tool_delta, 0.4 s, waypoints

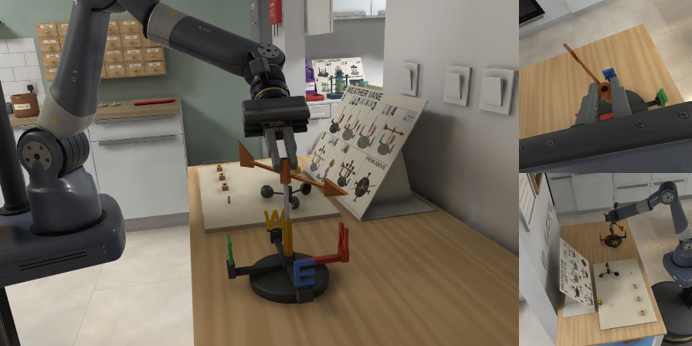R 31 181 630, 11 63 -77, -99 1 -13, 16. Base. Camera 399, -2 30 95, 100 5 0

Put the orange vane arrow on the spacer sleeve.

R458501535500500500484 B499500500
